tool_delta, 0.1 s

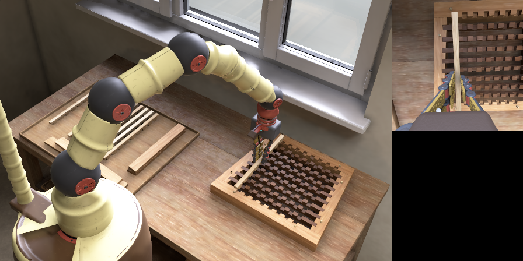R 234 1274 1228, -1 100 0, 80 1 -60, 13. Base. Camera 1388, 0 68 73, 100 0 0

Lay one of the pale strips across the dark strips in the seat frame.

R510539497499500500496 B500500500
